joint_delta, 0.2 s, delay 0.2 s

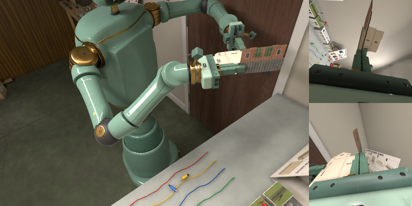R joints 61 35 -42 111 43 -48 48, 602 -93 1342, 84 55 0, 55 -83 -3, 1. L joints 89 53 -87 107 -18 4 14, 560 85 1298, 55 -84 -1, 1 0 100, 1. Torso joints 434. Base. Camera 726 -659 1737, -48 56 -68, 83 55 -13

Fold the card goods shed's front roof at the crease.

R475486533491516503561540 L497500503500501498501499 B500500500
